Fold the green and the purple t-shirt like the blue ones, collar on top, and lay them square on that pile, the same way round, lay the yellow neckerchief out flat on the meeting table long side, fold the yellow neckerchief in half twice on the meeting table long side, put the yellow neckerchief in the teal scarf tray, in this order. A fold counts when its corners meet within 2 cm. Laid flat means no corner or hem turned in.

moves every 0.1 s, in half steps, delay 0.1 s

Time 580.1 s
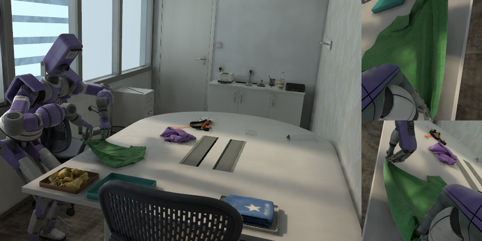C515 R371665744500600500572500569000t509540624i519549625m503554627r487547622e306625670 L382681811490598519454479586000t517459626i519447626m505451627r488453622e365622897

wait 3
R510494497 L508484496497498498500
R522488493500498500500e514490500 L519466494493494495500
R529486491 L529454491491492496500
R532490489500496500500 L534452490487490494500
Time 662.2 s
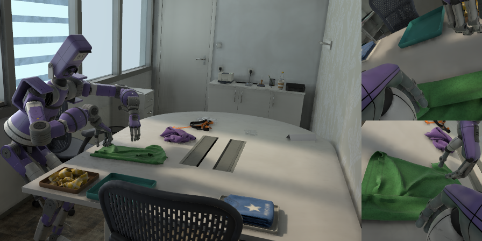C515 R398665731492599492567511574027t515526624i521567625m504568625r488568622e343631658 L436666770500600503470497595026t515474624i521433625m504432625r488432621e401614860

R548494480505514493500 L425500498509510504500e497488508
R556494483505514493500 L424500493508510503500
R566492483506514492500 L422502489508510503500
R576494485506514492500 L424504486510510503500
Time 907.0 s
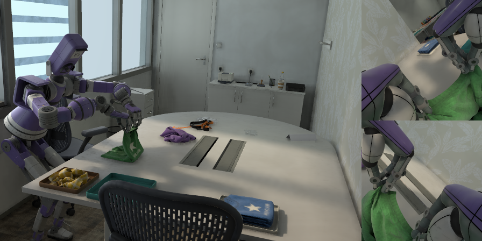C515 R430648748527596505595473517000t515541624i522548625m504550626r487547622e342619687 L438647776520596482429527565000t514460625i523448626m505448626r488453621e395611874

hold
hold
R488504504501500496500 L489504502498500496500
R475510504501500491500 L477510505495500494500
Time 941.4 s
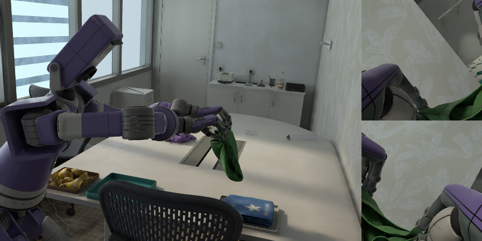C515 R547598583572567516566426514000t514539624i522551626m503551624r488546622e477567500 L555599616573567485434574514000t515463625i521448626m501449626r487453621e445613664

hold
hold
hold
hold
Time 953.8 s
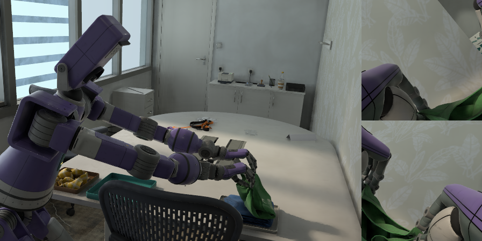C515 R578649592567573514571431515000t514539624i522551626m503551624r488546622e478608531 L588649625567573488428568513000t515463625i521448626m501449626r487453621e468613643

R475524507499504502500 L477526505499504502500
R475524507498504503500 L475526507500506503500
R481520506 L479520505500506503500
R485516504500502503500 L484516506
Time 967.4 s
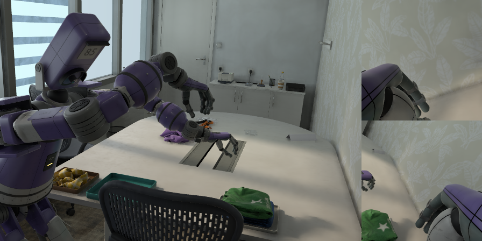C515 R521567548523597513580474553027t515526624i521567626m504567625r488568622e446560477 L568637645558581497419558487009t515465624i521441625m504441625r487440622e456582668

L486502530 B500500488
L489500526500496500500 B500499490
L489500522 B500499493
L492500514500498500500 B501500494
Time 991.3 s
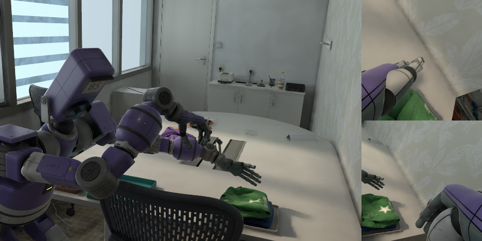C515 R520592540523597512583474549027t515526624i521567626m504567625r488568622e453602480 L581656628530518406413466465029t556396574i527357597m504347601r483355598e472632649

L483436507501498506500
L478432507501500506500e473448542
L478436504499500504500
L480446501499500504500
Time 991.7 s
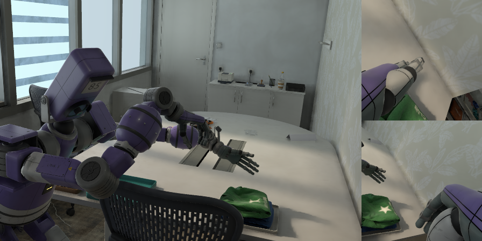C515 R520592540523597512583474549027t515526624i521567626m504567625r488568622e453602480 L577642630530520407414463464029t556396574i527357597m504347601r483355598e467623657

L487470498
L496488499
hold
hold
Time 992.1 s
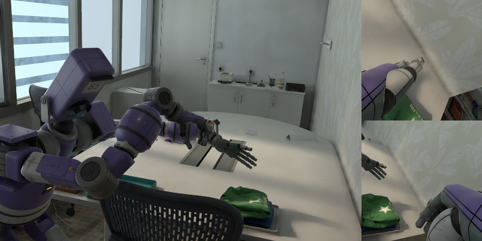C515 R520592540523597512583474549027t515526624i521567626m504567625r488568622e453602480 L575636629530521407415461464029t556396574i527357597m504347601r483355598e464617661

hold
Lt505503502i500503503m500501501
Lt520524515i498512513m500509509r500503503
Lt519553533i496520518m500524518r502512511
Lt492578544i495527520m500534519r504524518
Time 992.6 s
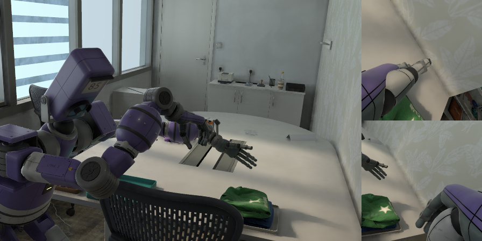C515 R520592540523597512583474549027t515526624i521567626m504567625r488568622e453602480 L575637629530520407415461464037t570410584i525364605m504353608r483358600e464617661

Lt447588534i497525515m500530513r504529518
Lt447563516m500519506r502519510
Lt462533500i499508503m500512502r501513505
Lt486513497i500503501
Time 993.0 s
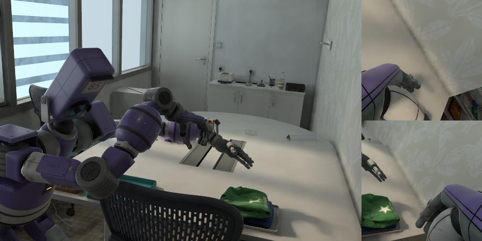C515 R520592540523597512583474549027t515526624i521567626m504567625r488568622e453602480 L575637629530520407415461464095t532499626i521391623m504387625r487386619e464617661

Lt493505498
hold
Lt498501500
L498500499503500500500t499491501i500508501m500504500r500505500
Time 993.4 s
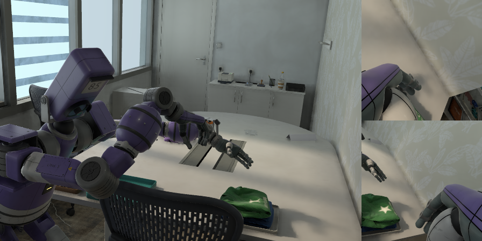C515 R520592540523597512583474549027t515526624i521567626m504567625r488568622e453602480 L575637629530520407415461464096t516512623i521394624m504394625r487392621e464617661

L496498492508504499500t499485501i500514501m500510500r500511500
L493496485514510498500t499485501i500515501m500512500r500513500
L489494477520514497500t500487500i500513500m500512500r500513500
L485494472523514495500t500487500i500512500m500512500r500513500
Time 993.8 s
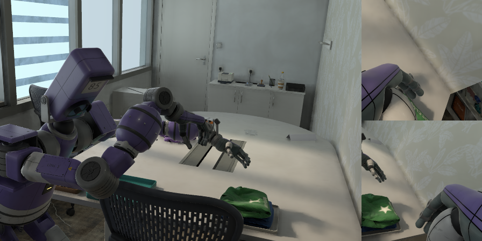C515 R520592540523597512583474549027t515526624i521567626m504567625r488568622e453602480 L574636627525527407413465466074t515497624i521410625m504405625r487405621e464616661

L482496470526516494500t500487500i500512500m500512500r500513500
L482496470526516494500t500488500i500512500m500512500r500513500
L484494471523516495500t500490500i500510500m500512500r500512500
L482494473525518496500t500497500i500505500m500511500r500506500
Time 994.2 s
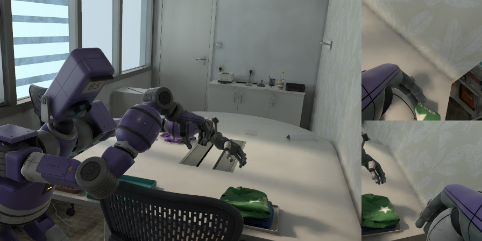C515 R520592540523597512583474549027t515526624i521567626m504567625r488568622e453602480 L569636621516544412408476471042t515481624i521426625m504421625r487422621e464614662

L482494473526518494500t500498500i500503500m500505500r500505500
L484494471526516494500t500501500i500501500m499500500r500503500
L484494471526516494500t501492499i500506499m500501500
L482494470526518494500t500498500i500501500m500503500
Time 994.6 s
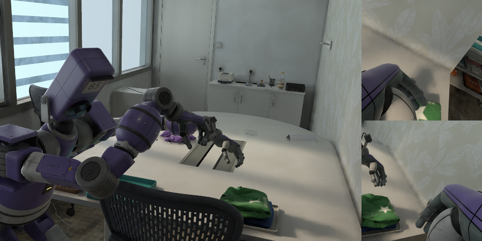C515 R520592540523597512583474549027t515526624i521567626m504567625r488568622e453602480 L565635615508560420403485479034t515478624i521430625m504427625r487429621e464612662

L483496468525518496500t500492498i500504499m500503499
L485496470523516495500t500502500i500497500m500501500
L483496468525516493500
L482496470525516496500t500504501i500497501
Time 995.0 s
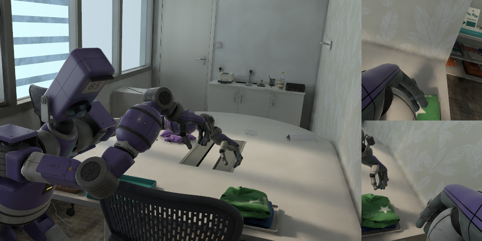C515 R520592540523597512583474549027t515526624i521567626m504567625r488568622e453602480 L561635609502574433401492489027t515473623i521432625m504430625r487429621e465612661

L482496470525516496500
L482496470526516494500
L480496469526518494500
L481496467525518496500
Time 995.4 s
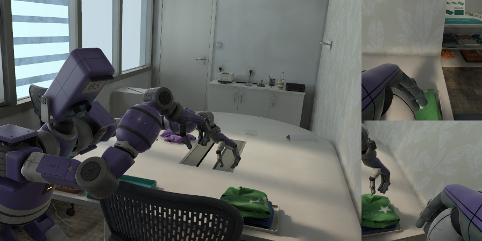C515 R520592540523597512583474549027t515526624i521567626m504567625r488568622e453602480 L557634603498586449400498500031t515476624i521430626m504430625r487429621e467612660

L481496467525516496500
L481496467526516494500
L483496468525516496500
L483496468525518496500
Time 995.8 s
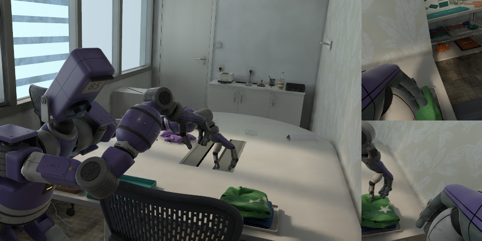C515 R520592540523597512583474549027t515526624i521567626m504567625r488568622e453602480 L553634597497593465401501511031t515476624i521430626m504430625r487429621e471613657

L481498467526518494500
L481500467526516494500e516498484
L481498467525516496500
L483498468523516495500
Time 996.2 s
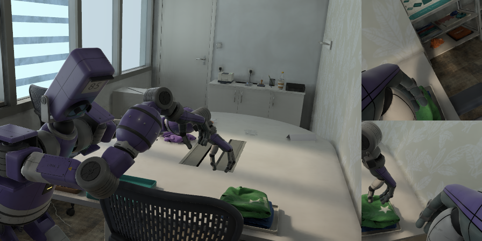C515 R520592540523597512583474549027t515526624i521567626m504567625r488568622e453602480 L549634590498599487403501525031t515476624i521430626m504430625r487429621e475613653

L484500474520514497500
L488498482514508498500
L494498491507504497500
hold
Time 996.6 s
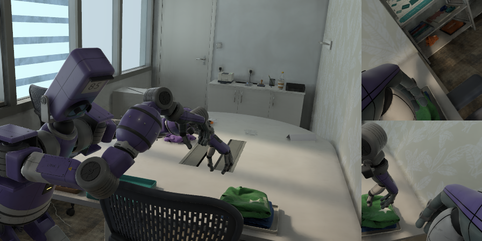C515 R520592540523597512583474549027t515526624i521567626m504567625r488568622e453602480 L546633586500600499406500533031t515476624i521430626m504430625r487429621e478613649

hold
hold
B495499500
B485497500
B472495499
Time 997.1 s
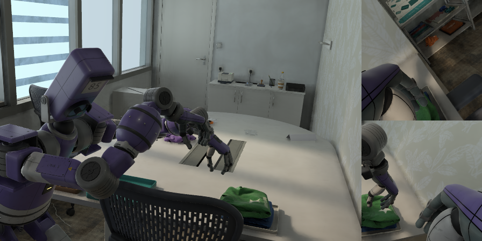C515 R520593540523597512583474549027t515526624i521567626m504567625r488568622e452602480 L546634586500600500406500534031t515476624i521430626m504430625r487429621e478613649

L492496501500500500500 B459492499
L493496503 B449490499
B442489499
B441489498
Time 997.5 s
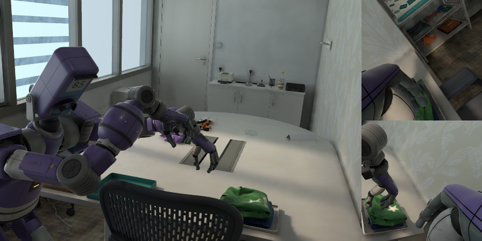C515 R503593543523597512583474549027t515526624i521567626m504567625r488568622e436602484 L529634589500600500406500534031t515476624i521430626m504430625r487429621e462613652

B442489498
B446489499
B452490499
B462493499
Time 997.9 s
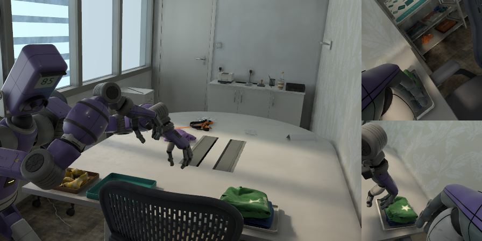C515 R477592549523597512584474548027t515526624i521567626m504567625r488568622e410602489 L503633594500600500406500535031t515476624i521430626m504430625r487429621e437613657

R504502498500500500500 B474495499
B488498500
B493499502
B486499506
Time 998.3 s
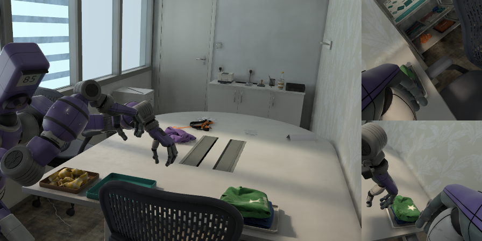C515 R464592551524596511584474548027t515526624i521567626m504567625r488568622e397602492 L490633597500600500406500535031t515476624i521430626m504430625r487429621e424613660

B472498510
B457498514
B448497518
B441496521
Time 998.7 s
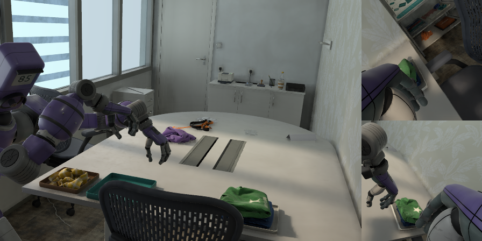C515 R456592558523597512582474550027t515526624i521567626m504567625r488568622e389602498 L481634605500600500405500532031t515476624i521430626m504430625r487429621e412613666

B440495521
B441495520
B444495520
B452497517
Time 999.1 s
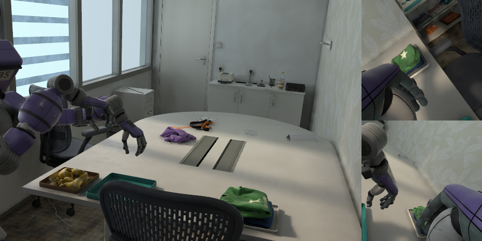C515 R431592576522597514579474556027t515526624i521567626m504567625r488568622e369602510 L453634624500600500403500526031t515476624i521430626m504430625r487429621e381613680

B463498513
B476498509
B489499504
R507504497 B495503501
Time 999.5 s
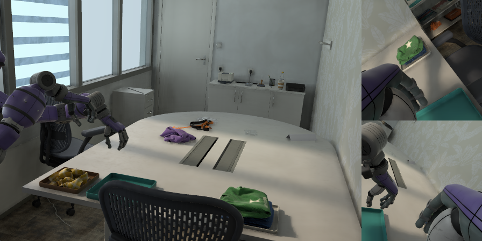C515 R414592586522597514576474559027t515526624i521567626m504567625r488568622e355602518 L434633635500600500402500522031t515476624i521430626m504430625r487429621e360613688

B493509500
B485515500
L497498505 B477522500
B471527500
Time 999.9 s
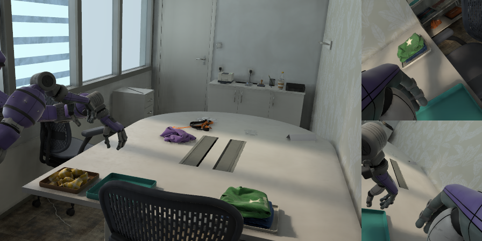C515 R413593588521597515576474559027t515526624i521567626m504567625r488568622e353602522 L433634637500600500402500522031t515476624i521430626m504430625r487429621e357613693

B467531500
B465533500
B464534500
B465533500
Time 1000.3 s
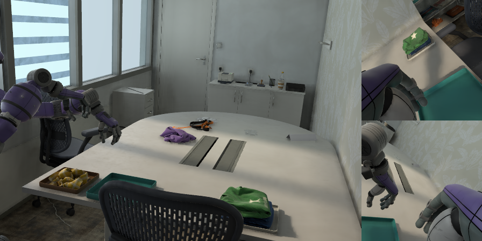C515 R403592607522597515576474559027t515526624i521567626m504567625r488568622e343602539 L422634655500600500402500522031t515476624i521430626m504430625r487429621e348613709

B469530500
B473526500
B478521500
B484515500
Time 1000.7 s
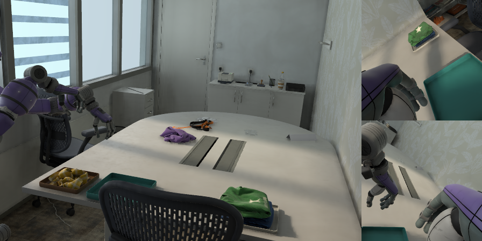C515 R392592624522597514576474559027t515526624i521567626m504567625r488568622e334602556 L412634673500600500402500522031t515476624i521430626m504430625r487429621e338613726

B492508500
hold
B501501500
B501503500
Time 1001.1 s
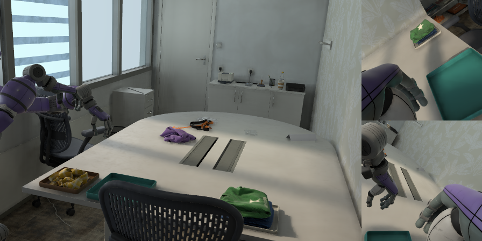C515 R389592629522597514576474559027t515526624i521567626m504567625r488568622e330602561 L409633678500600500402500522031t515476624i521430626m504430625r487429621e335613731

B500505500
B500507501
B500509501
B501511501
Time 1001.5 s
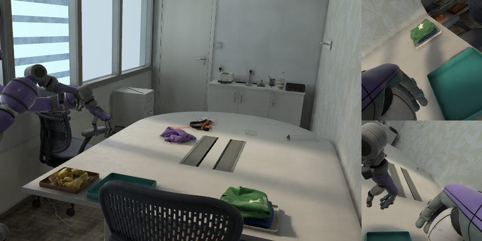C515 R390592630522597515576474559027t515526624i521567626m504567625r488568622e331602563 L410634679500600500402500522031t515476624i521430626m504430625r487429621e335613733

B501513501
B501514501
B501516501
B501517501
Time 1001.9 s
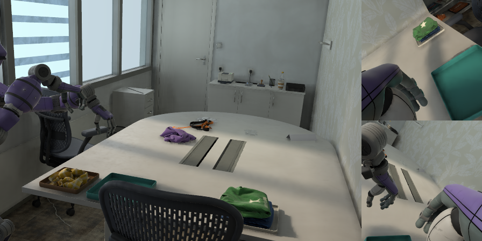C515 R392592636522597515576474559027t515526624i521567626m504567625r488568622e333602568 L412634685500600500402500521031t515476624i521430626m504430625r487429621e337613738

B501519501
B502521501
B502522502
B502523502
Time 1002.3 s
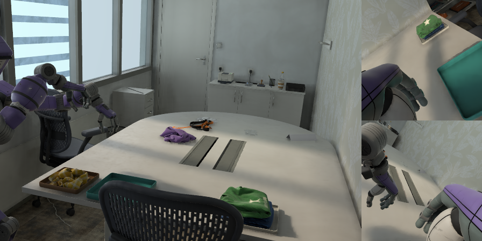C515 R395592644522597515576474560027t515526624i521567626m504567625r488568622e337602576 L414633693500600500402500521031t515476624i521430626m504430625r487429621e340613746

B502525502
B502527502
B502528502
B502529502
